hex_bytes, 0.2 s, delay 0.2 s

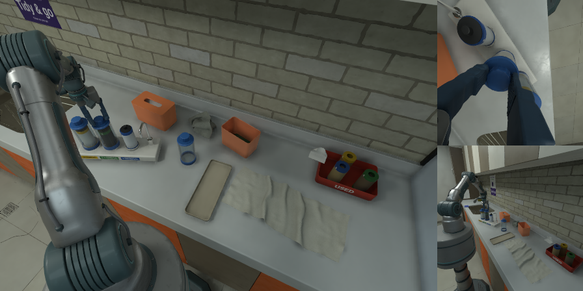R -522 688 716, 0 100 -1, -82 0 -58, 40. Base. Camera 901, 1 76 65, 100 -1 0

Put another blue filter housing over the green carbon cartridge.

7C47FD7FB7F9814ABDA79800800800
